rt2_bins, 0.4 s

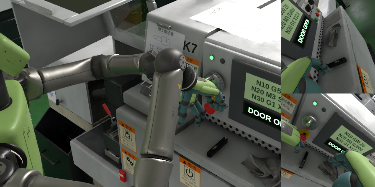R 577 -115 1273, -1 0 -100, 92 40 0, 96, tips 15 -12 123, 21 106 124, 4 106 125, -13 107 122, -28 104 102. L 592 57 1125, 8 9 -99, -83 56 -2, 72, tips 15 -5 125, 23 -92 126, 6 -93 125, -10 -40 65, -21 -39 59. Camera 278 -991 1934, 14 83 -54, 98 -20 -6

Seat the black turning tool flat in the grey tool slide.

0 130 126 129 128 128 128 0 128 128 128 128 128 128 128 128 128 128 128 128 128 128 128 158 76 108 137 124 77 138 128 117 128 128 141 128 128 142 128 128 128 129 128 128 128
